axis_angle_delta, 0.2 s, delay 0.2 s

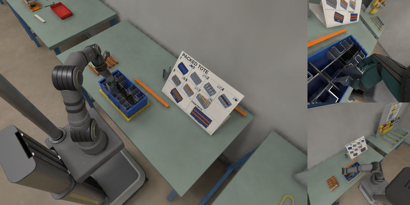R 325 203 162, -2 16 -99, 1 -99 -16, 29, tips 12 16 104, 18 58 105, 3 58 105. Base. Camera 61 -450 1031, 36 39 -85, 74 -67 0

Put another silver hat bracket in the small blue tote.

position: 0.0 0.1 -0.4; gripper: 1.5; thumb: 0.1 1.9 -0.5; index: -0.1 -1.2 -0.3; middle: 0.0 -0.7 -0.2
base: 0.0 0.0 0.0
